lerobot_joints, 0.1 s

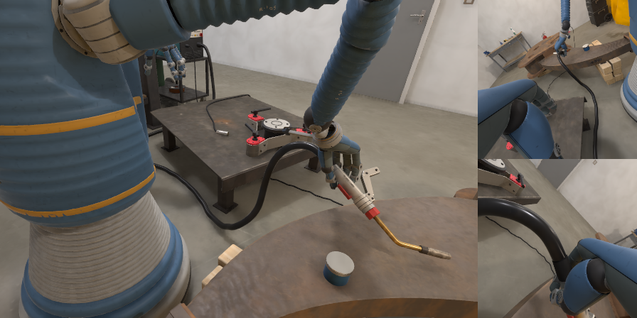R joints 120 54 11 109 21 38 -76, 612 -583 197, -1 -24 -97, 99 -12 2, 0, tips 28 67 196, 37 85 198, 8 84 197, -22 99 194. L joints 143 30 -5 102 26 -43 -116, 590 371 427, -1 0 -100, -29 96 0, 154, tips 26 17 196, 37 -167 198, 7 -168 200, -22 -169 194. Torso joints 20. Camera -245 -802 744, 68 53 -50, 63 -77 4
{"right_j1.pos": 120.1, "right_j2.pos": 54.5, "right_j3.pos": 10.5, "right_j4.pos": 109.0, "right_j5.pos": 20.6, "right_j6.pos": 38.2, "right_j7.pos": -76.1, "right_grip.pos": 0, "right_thumb_x.pos": 28.4, "right_thumb_y.pos": 66.7, "right_thumb_z.pos": 195.8, "right_index_x.pos": 36.7, "right_index_y.pos": 84.8, "right_index_z.pos": 197.9, "right_middle_x.pos": 7.7, "right_middle_y.pos": 84.0, "right_middle_z.pos": 196.9, "right_ring_x.pos": -21.6, "right_ring_y.pos": 98.9, "right_ring_z.pos": 194.0, "left_j1.pos": 143.5, "left_j2.pos": 29.6, "left_j3.pos": -5.2, "left_j4.pos": 102.4, "left_j5.pos": 26.0, "left_j6.pos": -42.5, "left_j7.pos": -115.8, "left_grip.pos": 100, "left_thumb_x.pos": 26.5, "left_thumb_y.pos": 17.4, "left_thumb_z.pos": 196.4, "left_index_x.pos": 37.0, "left_index_y.pos": -167.1, "left_index_z.pos": 198.5, "left_middle_x.pos": 7.0, "left_middle_y.pos": -167.7, "left_middle_z.pos": 199.6, "left_ring_x.pos": -22.0, "left_ring_y.pos": -168.6, "left_ring_z.pos": 193.7, "t1.pos": 20.4}

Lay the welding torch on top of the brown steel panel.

{"right_j1.pos": 121.0, "right_j2.pos": 55.0, "right_j3.pos": 9.3, "right_j4.pos": 107.6, "right_j5.pos": 22.0, "right_j6.pos": 36.5, "right_j7.pos": -77.9, "right_grip.pos": 0, "right_thumb_x.pos": 30.4, "right_thumb_y.pos": 92.7, "right_thumb_z.pos": 185.3, "right_index_x.pos": 35.7, "right_index_y.pos": 70.7, "right_index_z.pos": 192.1, "right_middle_x.pos": 7.8, "right_middle_y.pos": 79.9, "right_middle_z.pos": 194.6, "right_ring_x.pos": -21.5, "right_ring_y.pos": 93.7, "right_ring_z.pos": 192.0, "left_j1.pos": 143.4, "left_j2.pos": 29.7, "left_j3.pos": -5.2, "left_j4.pos": 102.4, "left_j5.pos": 26.0, "left_j6.pos": -42.4, "left_j7.pos": -115.9, "left_grip.pos": 100, "left_thumb_x.pos": 26.4, "left_thumb_y.pos": 17.3, "left_thumb_z.pos": 196.4, "left_index_x.pos": 37.1, "left_index_y.pos": -167.0, "left_index_z.pos": 198.5, "left_middle_x.pos": 7.1, "left_middle_y.pos": -167.6, "left_middle_z.pos": 199.6, "left_ring_x.pos": -22.1, "left_ring_y.pos": -168.5, "left_ring_z.pos": 193.7, "t1.pos": 21.6}
